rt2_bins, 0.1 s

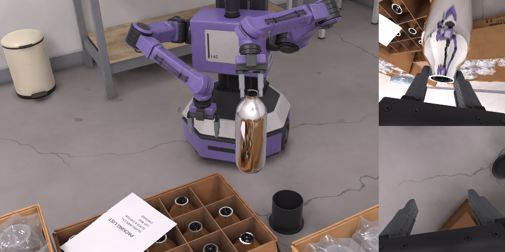R 460 -7 355, 0 0 -100, 0 100 0, 94. L 638 222 650, 64 19 -75, -29 96 -1, 46. Camera 1888 513 1376, -78 -32 -55, -34 94 -7

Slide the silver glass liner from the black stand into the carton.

0 128 128 128 128 128 128 0 142 116 132 128 129 125 157
